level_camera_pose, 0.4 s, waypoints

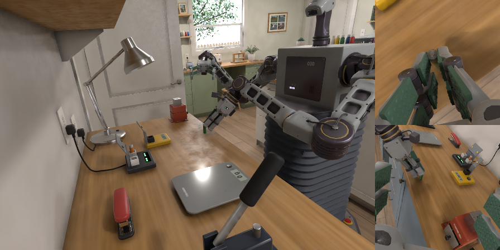R 69 171 1210, -18 37 -91, -98 -6 17, 112. L 73 360 931, -67 74 2, 3 0 100, 13. Camera 403, -3 36 93, 100 8 0
R517543553482537409402494517112 L518590483433574502503500600013

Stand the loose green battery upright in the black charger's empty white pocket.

L515576478433574499499500600000
